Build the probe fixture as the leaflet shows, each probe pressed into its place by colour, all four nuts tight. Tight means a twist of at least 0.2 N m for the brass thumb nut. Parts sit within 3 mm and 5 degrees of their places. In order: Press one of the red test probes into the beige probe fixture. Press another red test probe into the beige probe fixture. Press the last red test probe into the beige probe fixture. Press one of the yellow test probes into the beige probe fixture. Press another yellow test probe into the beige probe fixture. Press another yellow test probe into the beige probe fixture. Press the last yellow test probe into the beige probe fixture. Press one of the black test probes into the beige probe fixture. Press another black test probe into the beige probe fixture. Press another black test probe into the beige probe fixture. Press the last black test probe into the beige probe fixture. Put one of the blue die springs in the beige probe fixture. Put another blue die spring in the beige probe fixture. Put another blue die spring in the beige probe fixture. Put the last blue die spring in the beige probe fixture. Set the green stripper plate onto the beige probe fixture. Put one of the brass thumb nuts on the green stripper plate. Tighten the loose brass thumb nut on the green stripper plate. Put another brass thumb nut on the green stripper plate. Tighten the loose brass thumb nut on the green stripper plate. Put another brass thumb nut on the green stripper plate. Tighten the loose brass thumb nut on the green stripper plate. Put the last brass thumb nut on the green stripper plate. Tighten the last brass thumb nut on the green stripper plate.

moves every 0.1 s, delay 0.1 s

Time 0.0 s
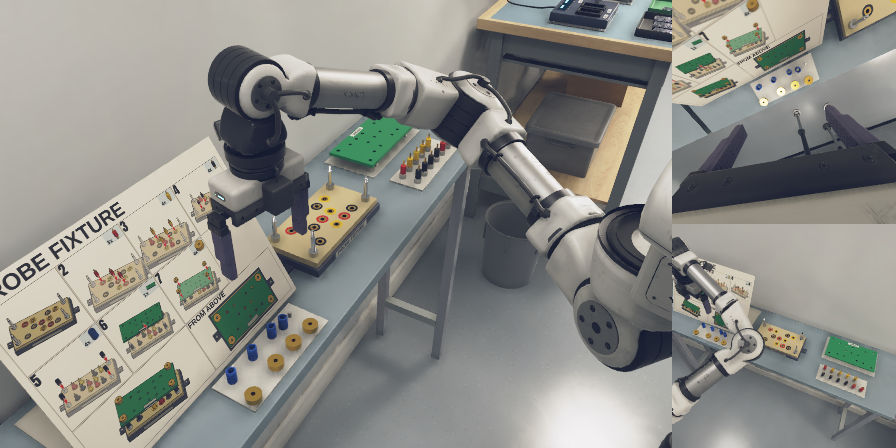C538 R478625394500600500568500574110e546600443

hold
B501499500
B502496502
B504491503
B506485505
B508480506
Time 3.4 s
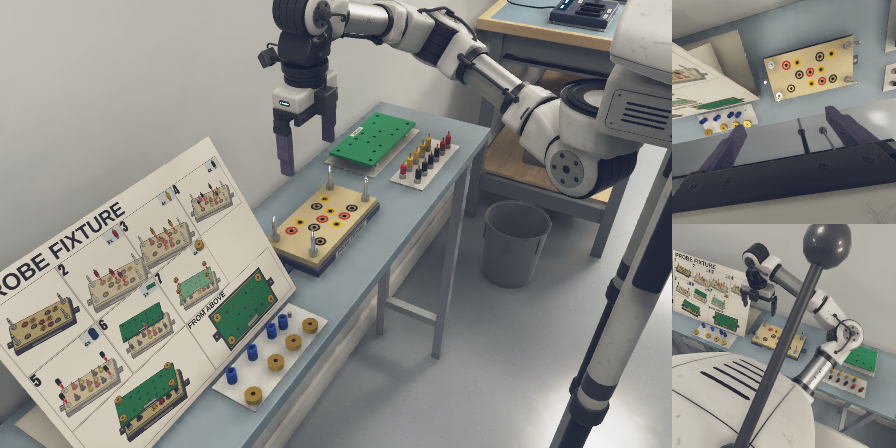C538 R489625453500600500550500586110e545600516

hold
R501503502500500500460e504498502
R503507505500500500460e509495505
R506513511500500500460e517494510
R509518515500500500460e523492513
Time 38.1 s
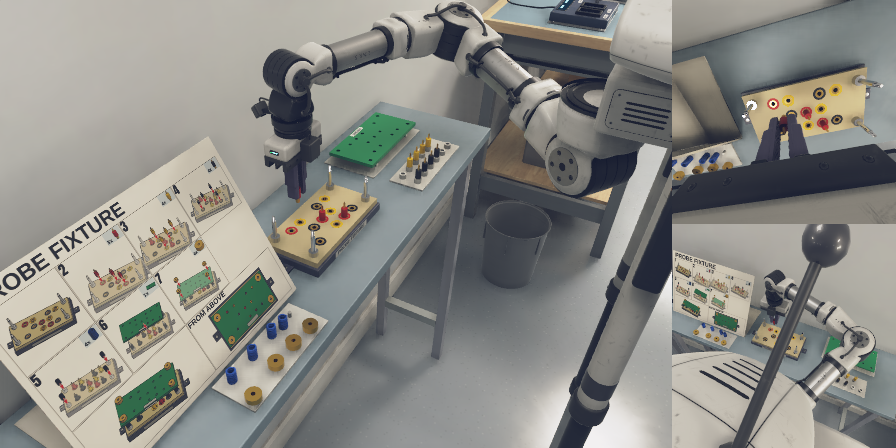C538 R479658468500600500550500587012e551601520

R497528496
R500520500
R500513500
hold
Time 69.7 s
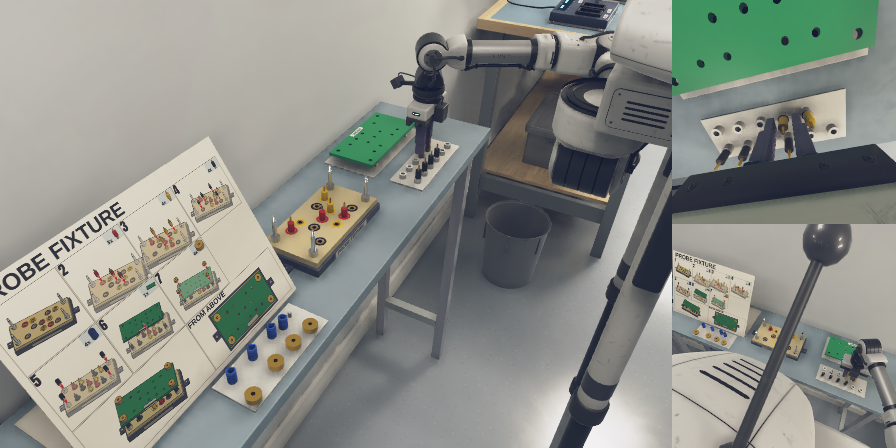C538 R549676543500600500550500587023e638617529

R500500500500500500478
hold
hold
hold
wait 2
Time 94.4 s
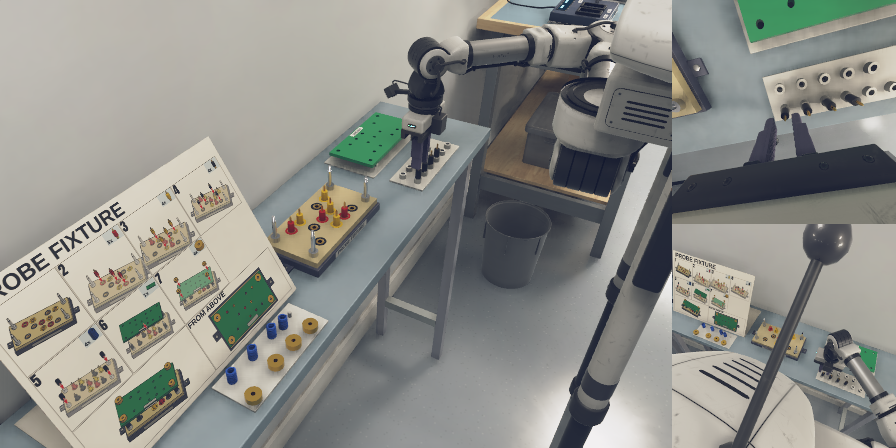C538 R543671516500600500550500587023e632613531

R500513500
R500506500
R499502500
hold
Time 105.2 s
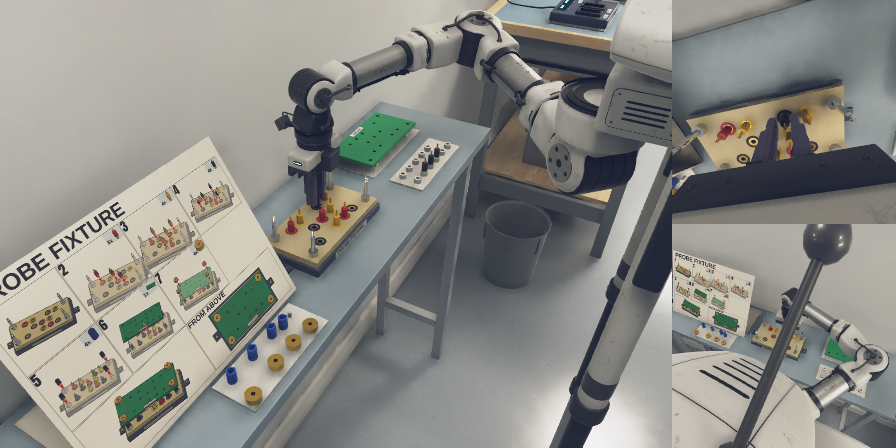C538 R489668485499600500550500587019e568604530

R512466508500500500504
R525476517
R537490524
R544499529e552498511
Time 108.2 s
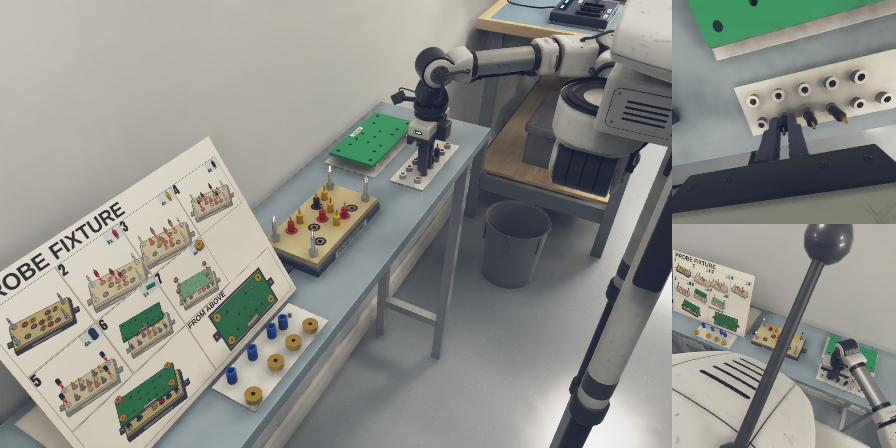C538 R547676523499600501550500587012e638615529

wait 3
R499496498
R499491498
R500483498
R500475498
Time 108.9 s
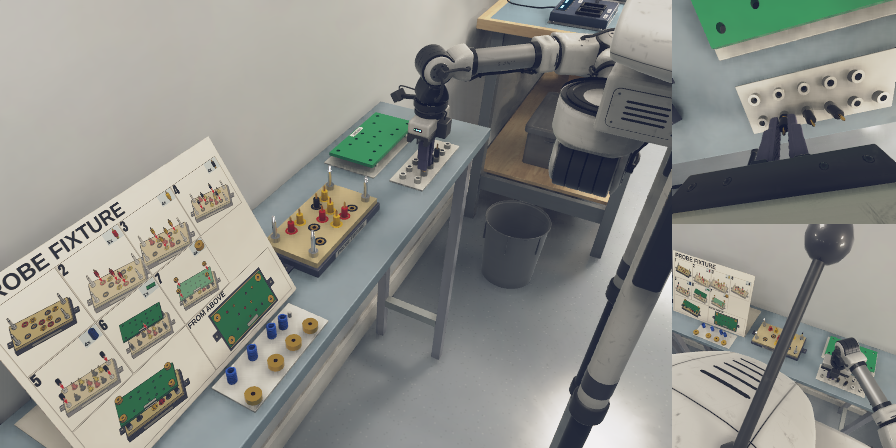C538 R547673523499600501550500587012e638614529

R499465499
R495460498
R487462487
R478470475
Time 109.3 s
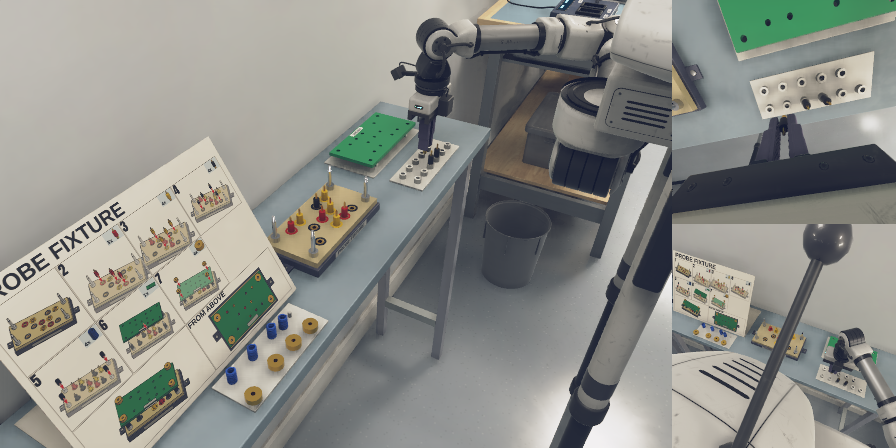C538 R545658521499600500550500587012e635606529

R470482467
R464491465
R462497463
R462498461e449486506
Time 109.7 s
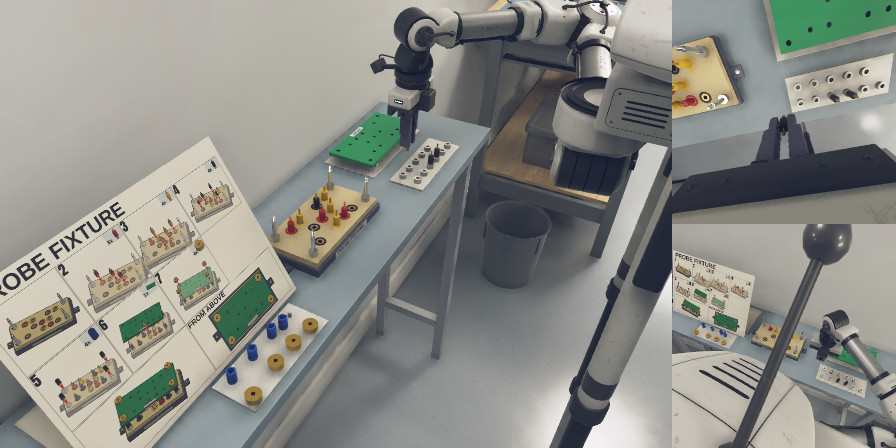C538 R532652507500600500550500587012e618600533

R463499461
R462499462
R459501464
R460506467
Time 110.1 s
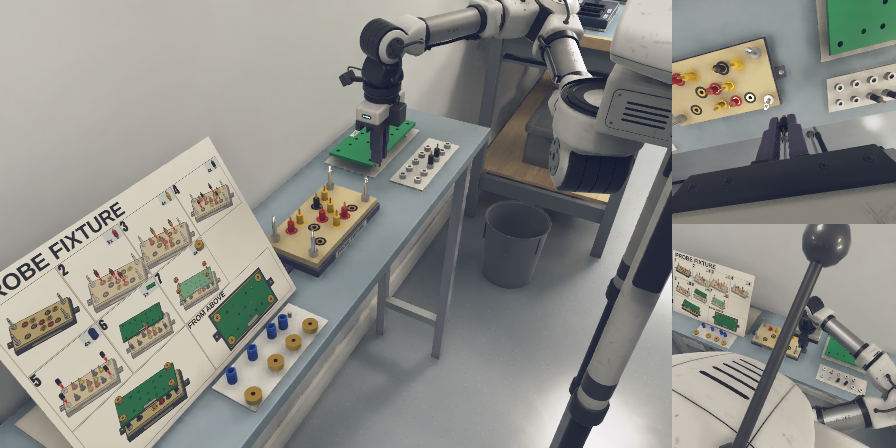C538 R516652491500600500550500587012e596595533

R470518475
R483530484
R493534494
R497530499
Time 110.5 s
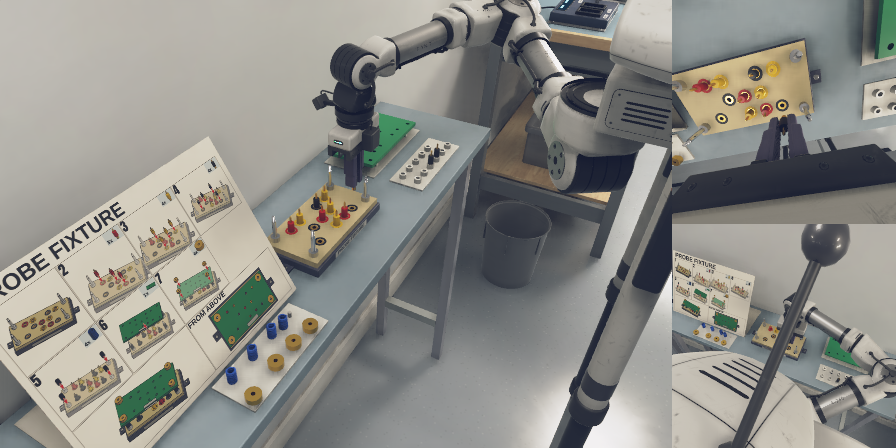C538 R507662484500600500550500587012e583598533

R499522501
R500513502
R500506501
hold
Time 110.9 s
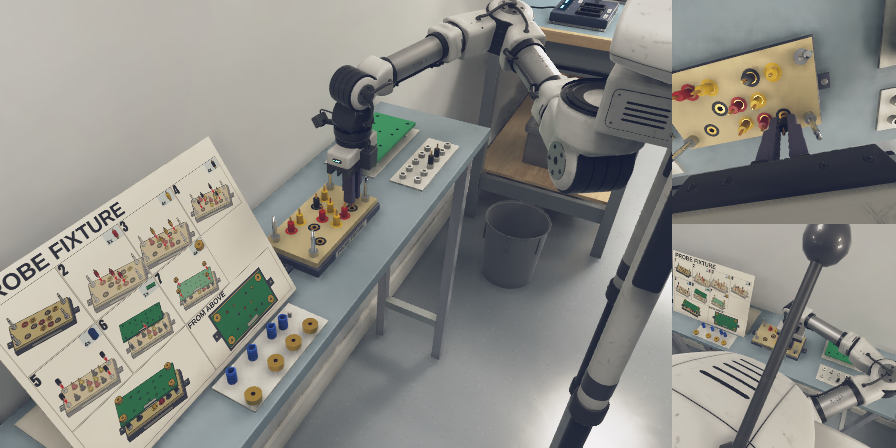C538 R507669484499600500550500587012e582602533

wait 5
R500501500
R499502500
R499503499
R499503499
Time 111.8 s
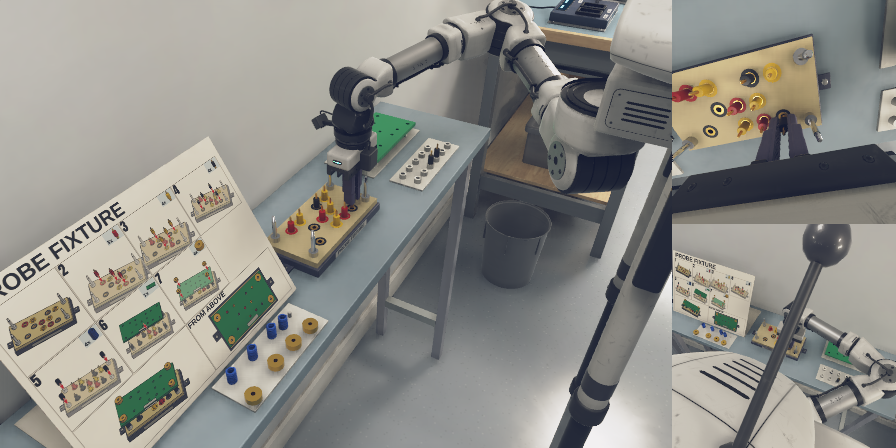C538 R507669484499600500550500587012e582602533

R500503499
hold
R500503500
R499503499
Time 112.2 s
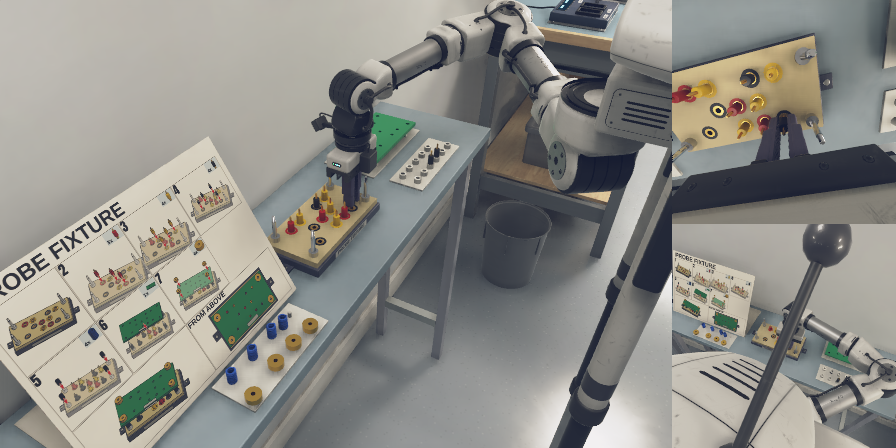C538 R507670484499600500550500587012e582602534

hold
hold
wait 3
R499503499
R499505499
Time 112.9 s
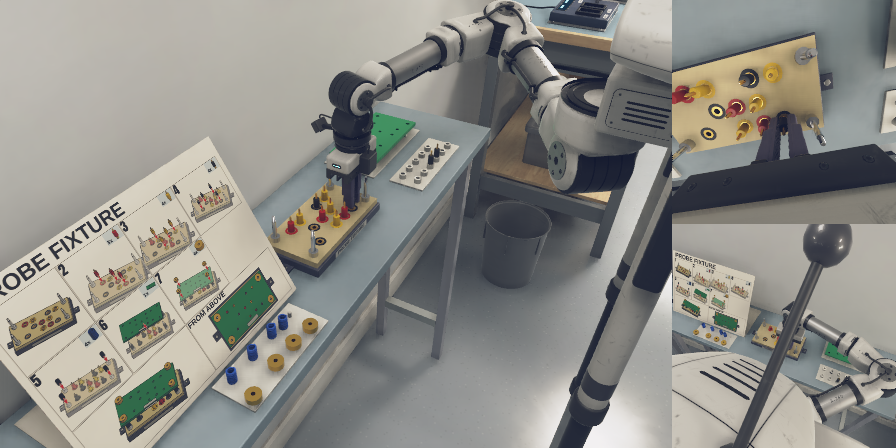C538 R507671484500600501550500587012e581602533

R500506499
R500506499
R499507499
R499508499
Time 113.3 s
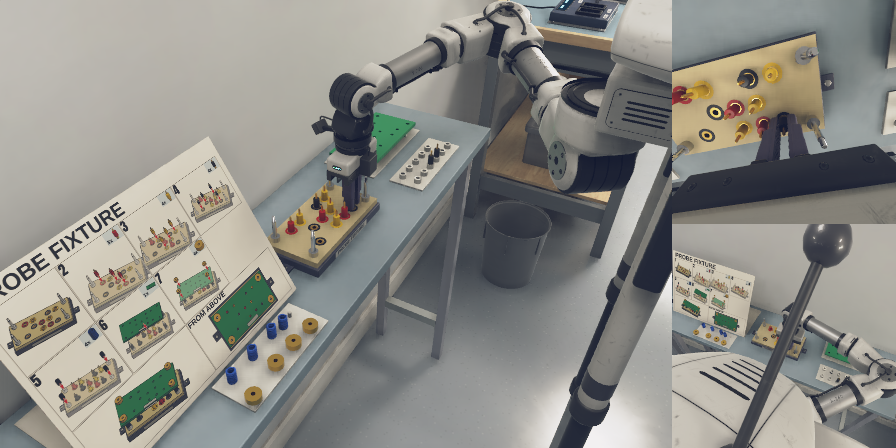C538 R507672484499600501550500587012e581603534

R499508499
R499507499
hold
hold
hold
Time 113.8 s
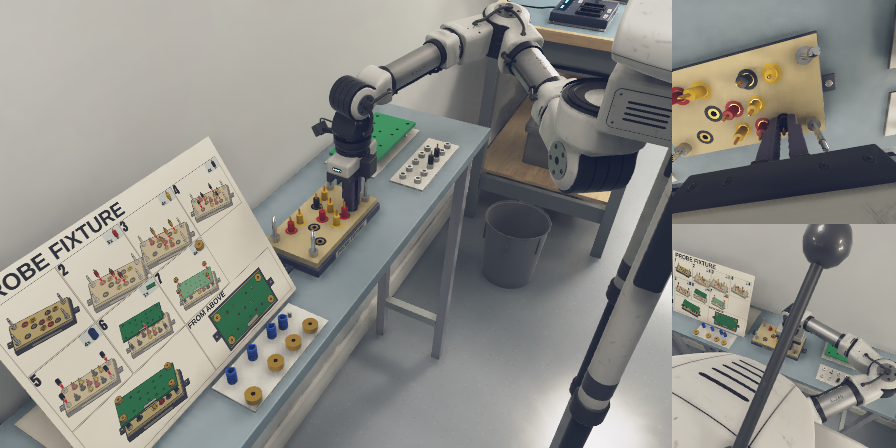C538 R507673484499600501550500587012e581603534

hold
hold
R499505499
R499503500
R499501500
R499500499
R499499499
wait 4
R499500500
R499501500500500500515
R499501500500500500507
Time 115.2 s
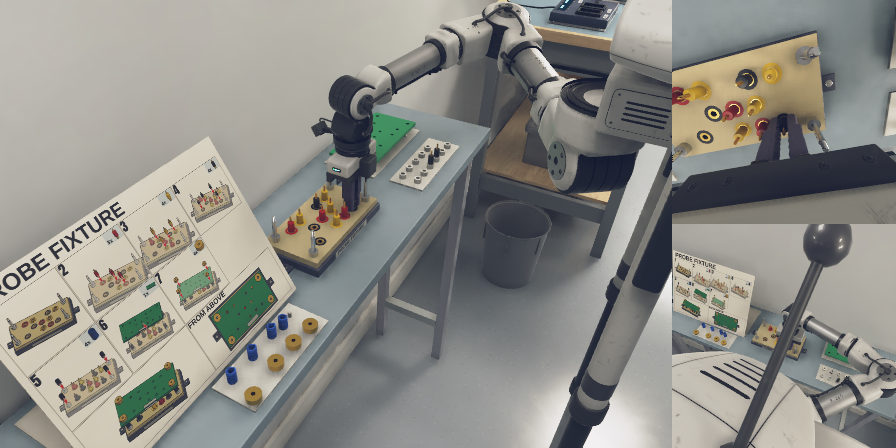C538 R507673484500600500550500587012e581603534

hold
hold
hold
hold
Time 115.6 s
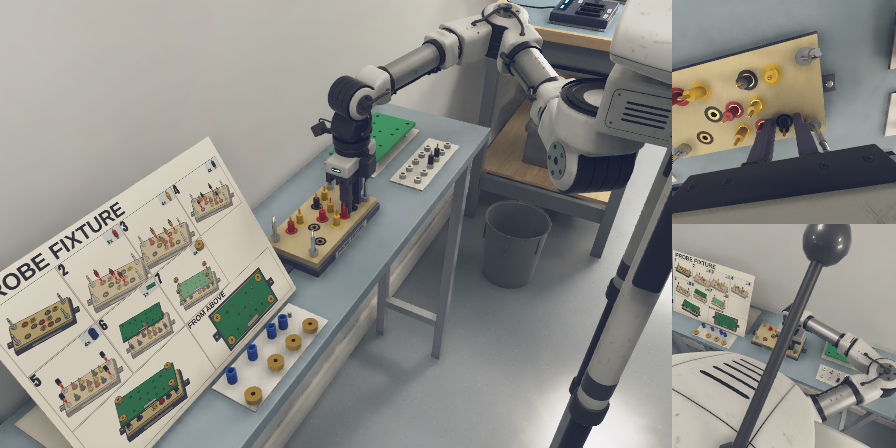C538 R507673484500600500550500587020e581603534

hold
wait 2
R500496500
R500491500
R501483501
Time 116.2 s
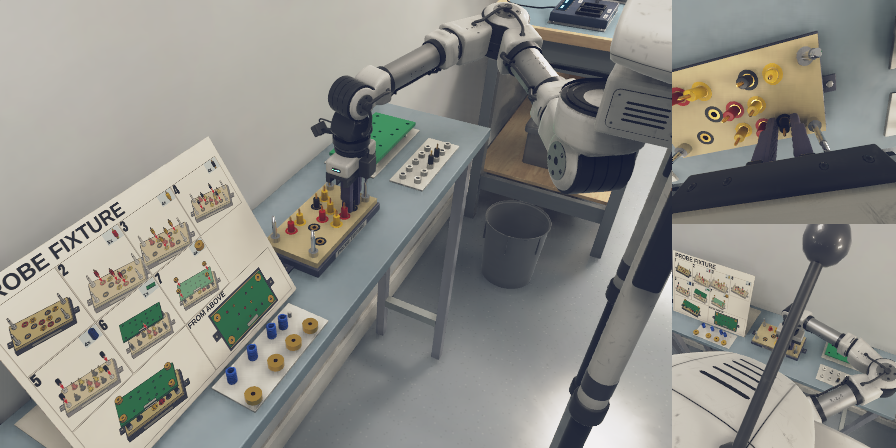C538 R506672484500600500550500587019e581603534

R502477502
R504470504
R508467507499500500504
R519475517
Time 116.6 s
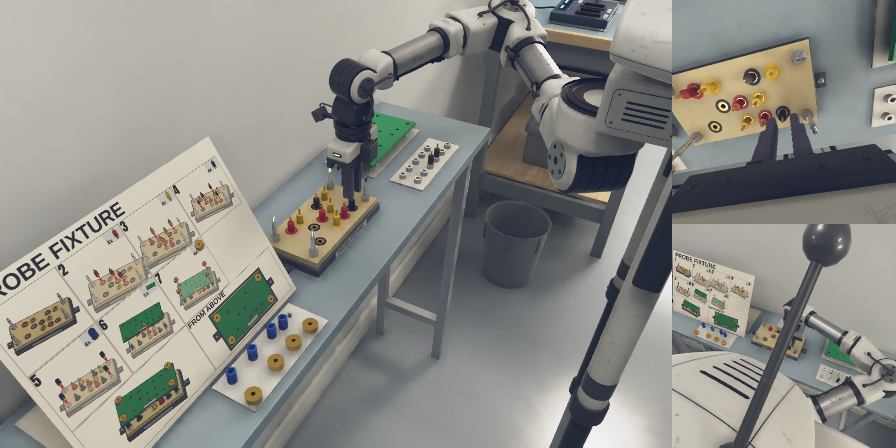C538 R508662485500600500550500587019e585598533

R529487529e543495503
R533496537
R533499538
R534501537
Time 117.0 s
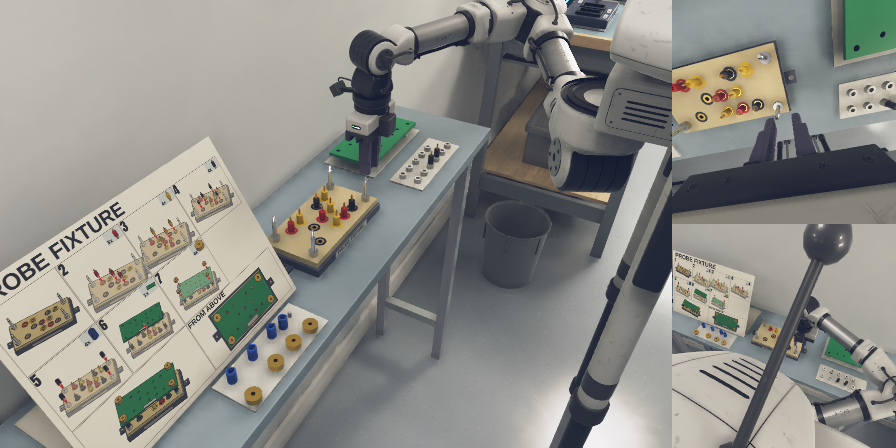C538 R519656497499600500550501587023e604598534

R536501536
R537500535
R536500535
R535500536
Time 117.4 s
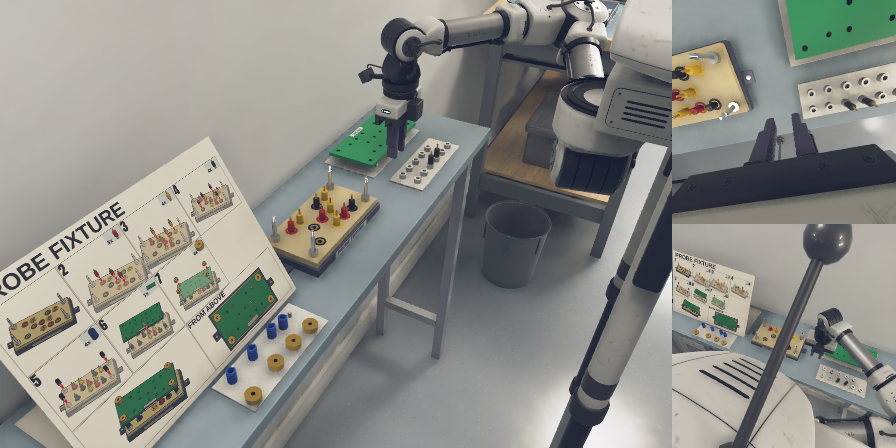C538 R533657511499600499550501587023e624602532

R535501537
R534507536
R532515532
R522528521
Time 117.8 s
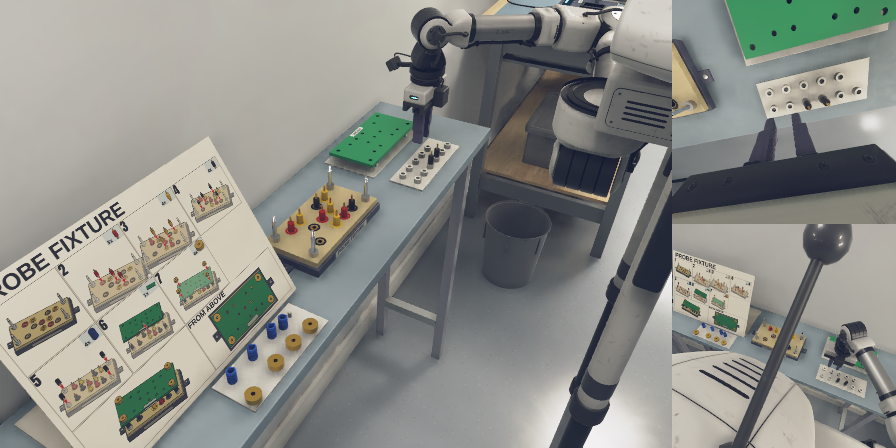C538 R547658526499600499550501587023e639607527

R511537511
R503537503
R501529499
R500518499
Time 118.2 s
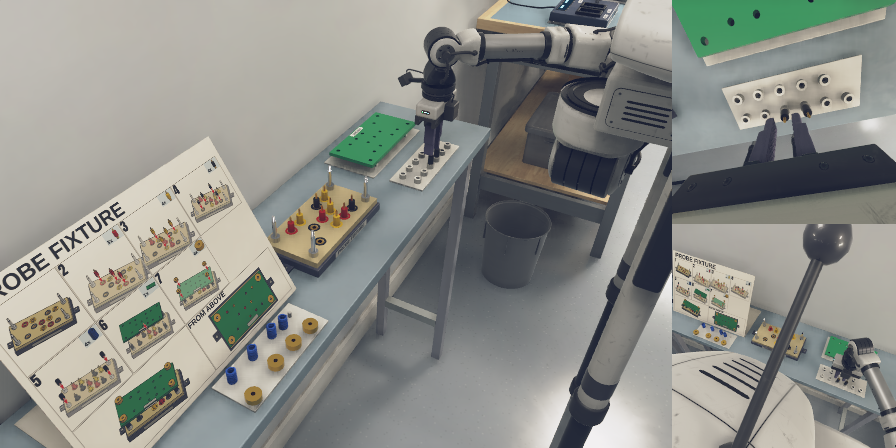C538 R552672530500600499550501587023e642614527

R500511500
hold
R500502500
hold
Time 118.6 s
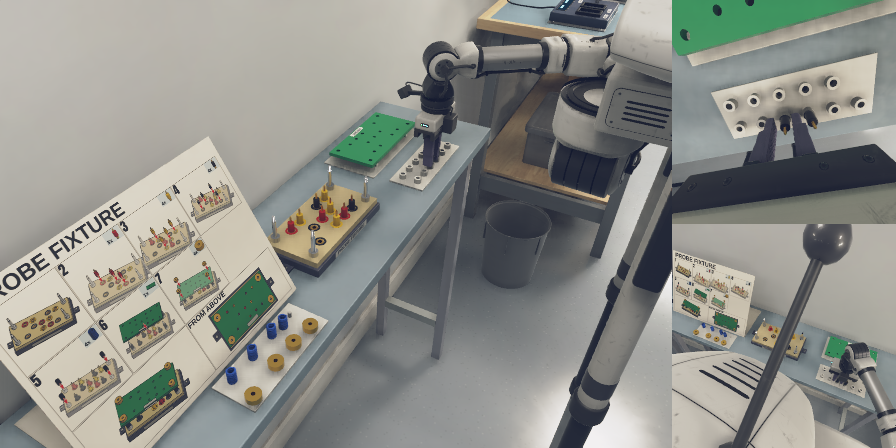C538 R552676530500600500550501587023e642615527

R500500500501500500477
hold
R500500500500500500500
hold
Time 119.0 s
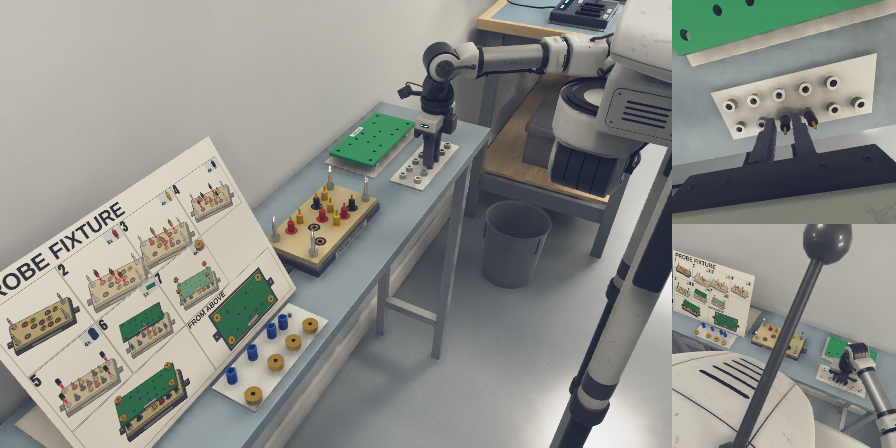C538 R552676530499600500550500587015e642615527

hold
hold
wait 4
R500496499
R500491499
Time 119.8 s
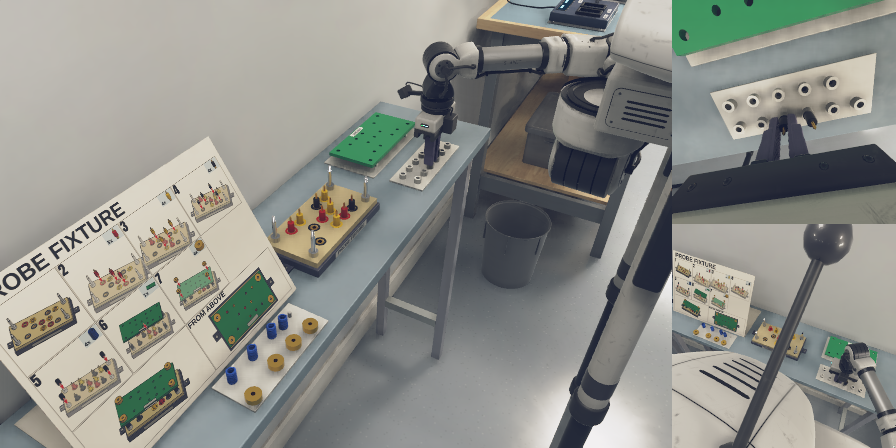C538 R552676530500600500550500587012e642615527

R500483499
R500475499
R499466500
R496461498
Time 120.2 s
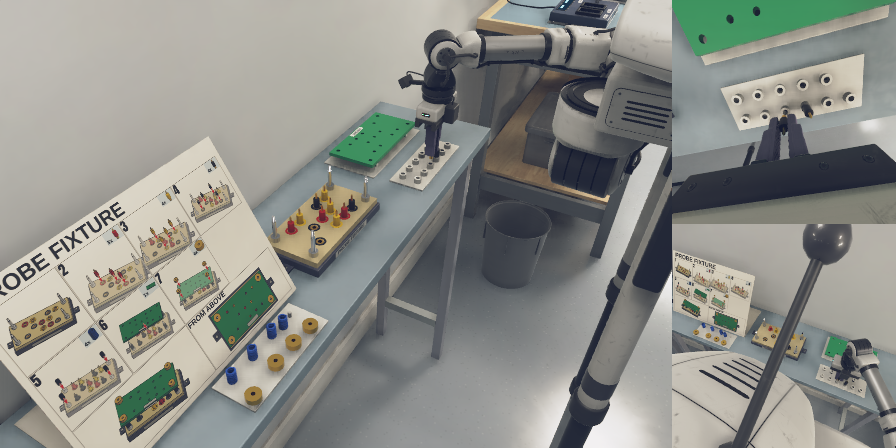C538 R552666530499600500550500587012e642610526

R486463488
R476469478
R467481470
R464492466e461484511
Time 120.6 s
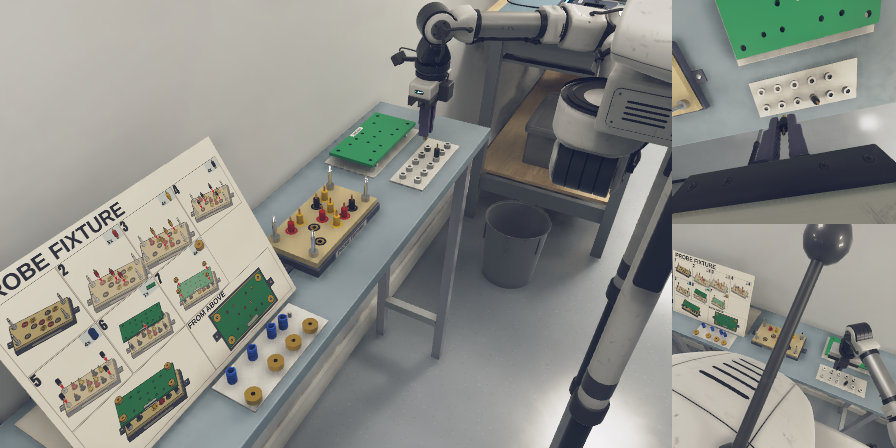C538 R543653522500600500550500587012e633603529

R463497464
R463498463
R463498463
R463498463
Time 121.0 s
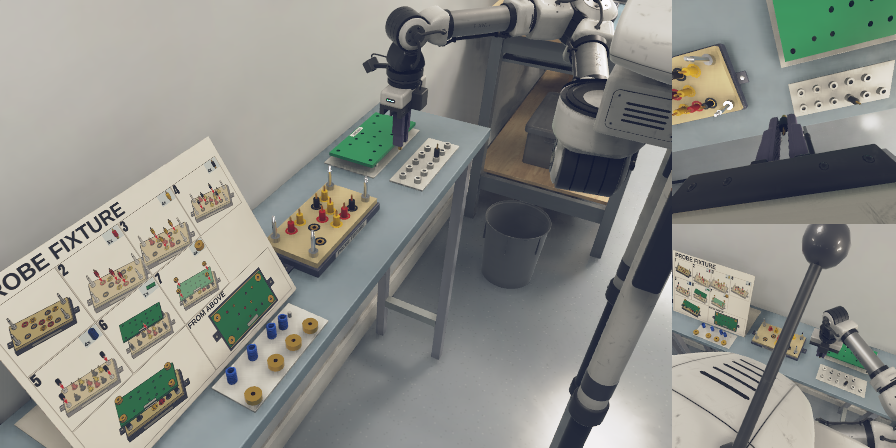C538 R528652507500600500550500587012e615597533

R462498463
R461499462
R461500461
R461499461
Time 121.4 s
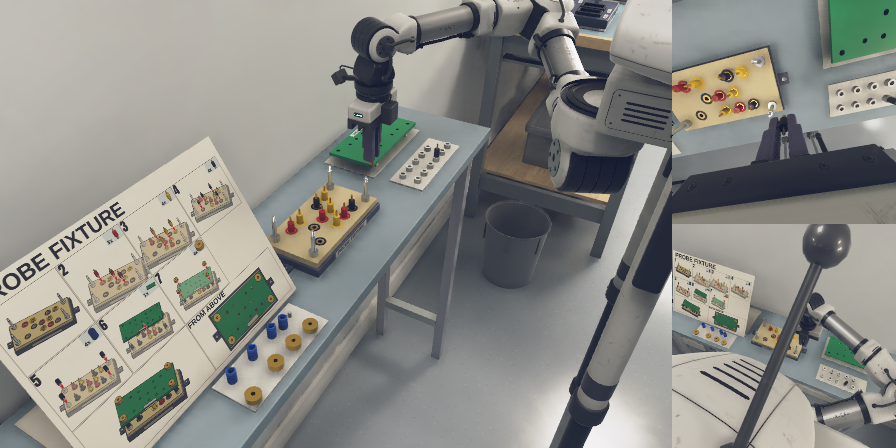C538 R513652492500600500550500587012e593594533

R462499462e445507494
R462500463
R461504463
R463508464
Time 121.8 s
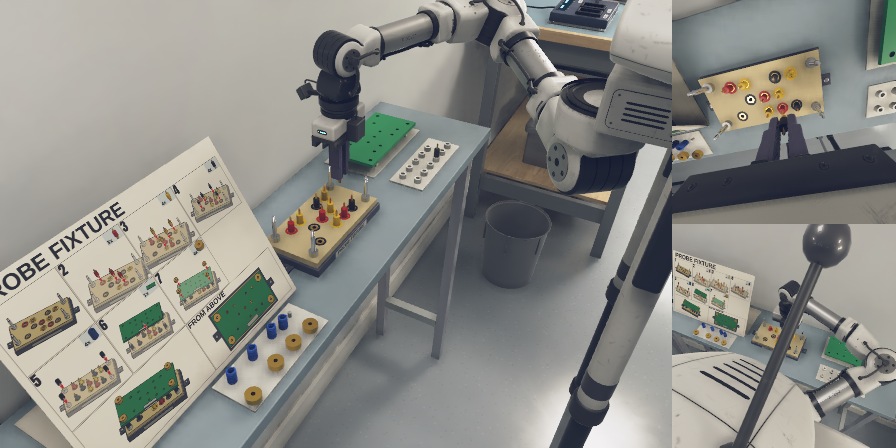C538 R497652476500600500550500587012e571595528

R472519472
R483530482
R492533492
R497530497
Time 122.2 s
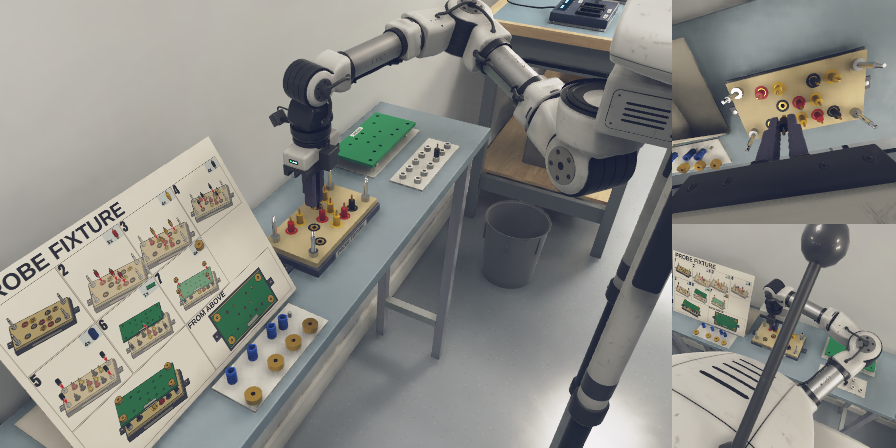C538 R489662468500600500550500587012e559599524

R499522500
R499514501
R500506501
hold
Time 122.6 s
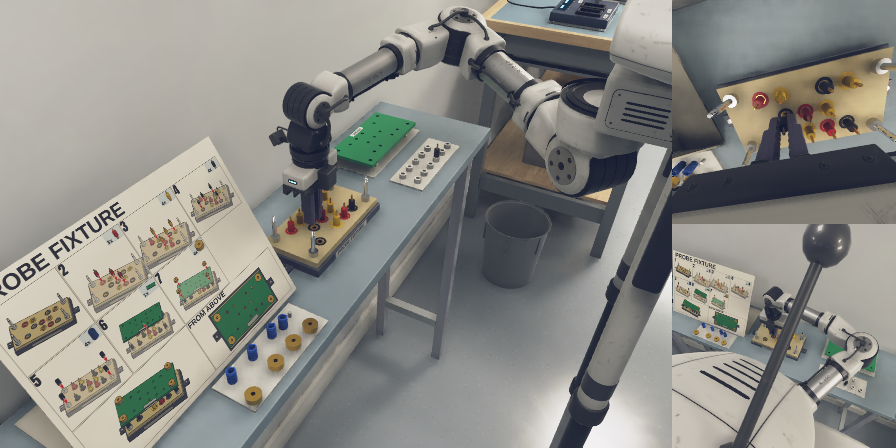C538 R488669468500600500550500587012e558603525

R500500500
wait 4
R501500501
hold
R501500501
hold
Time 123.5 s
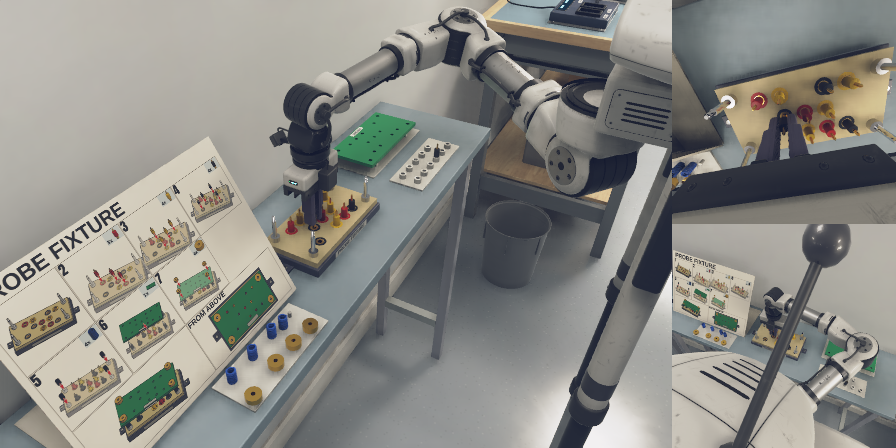C538 R488669468499600500550500587012e558603525

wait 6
R500501499
R500502499
R500503500
hold
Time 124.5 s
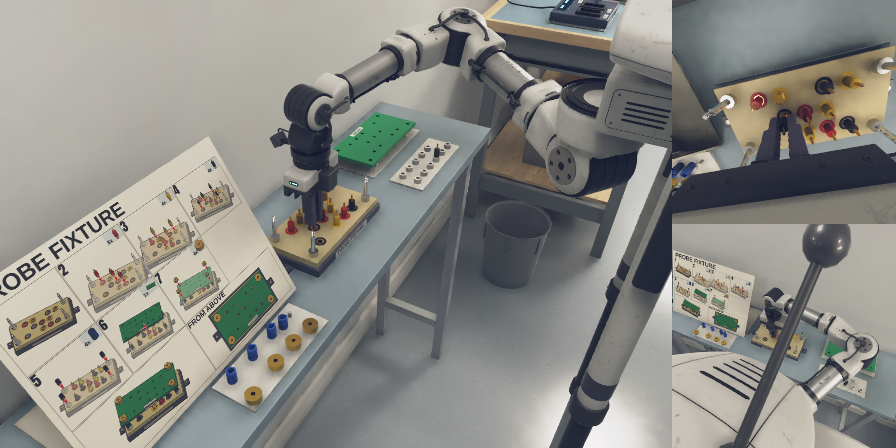C538 R489670468500600500550500587012e558603525

R501503501
R500504500
R500504500
hold
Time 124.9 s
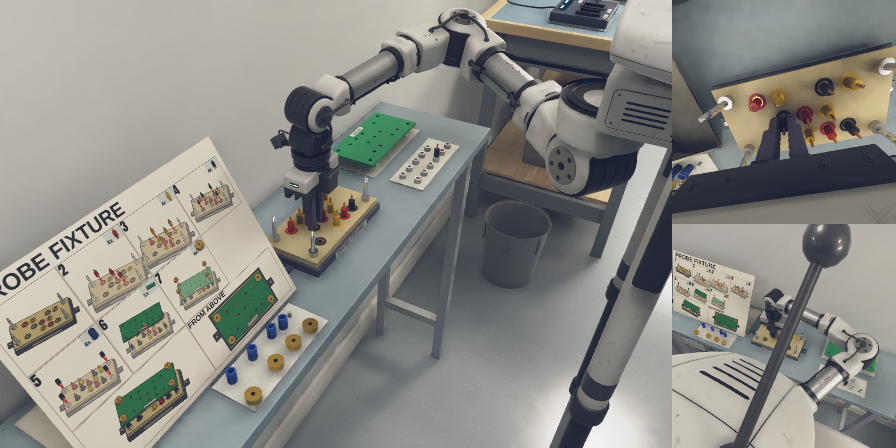C538 R489671468499600500550500587012e558604525

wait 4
R500503500
R501505500
R501507500
R501507500
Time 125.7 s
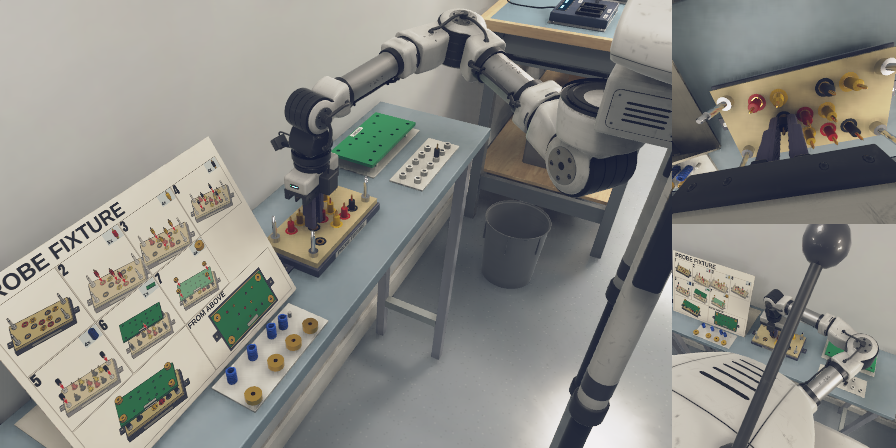C538 R489672468499600500550500587012e558604525

R500508500
R500508501
R500508500
R500507500
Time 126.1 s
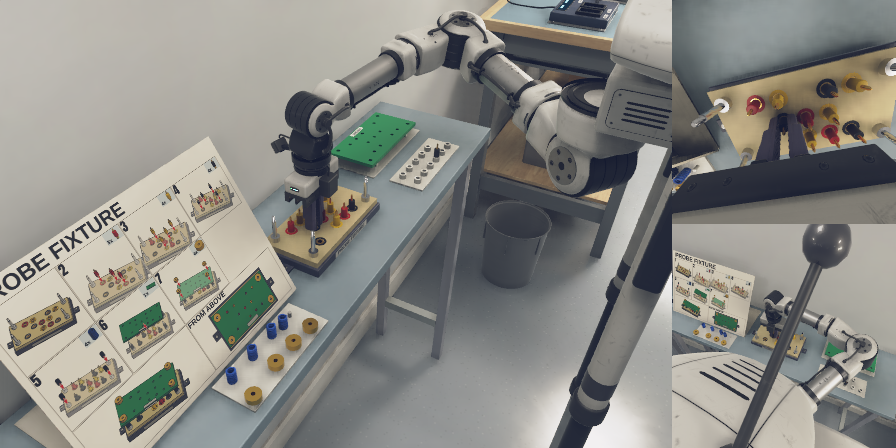C538 R489673468499600500550500587012e558605525

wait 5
R500505500
R499503500
R499501500
R500499500
hold
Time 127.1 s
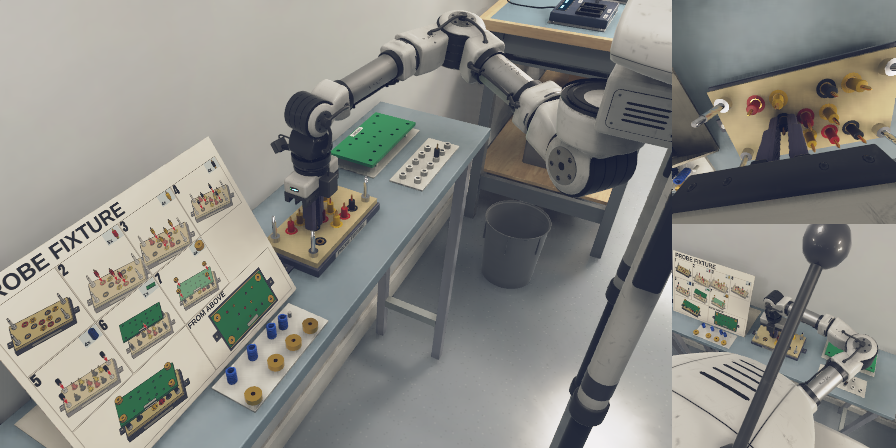C538 R489673468500600500550500587012e558605525

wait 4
R500500500
R500501500500500500514
R500501500500500500507
hold
hold
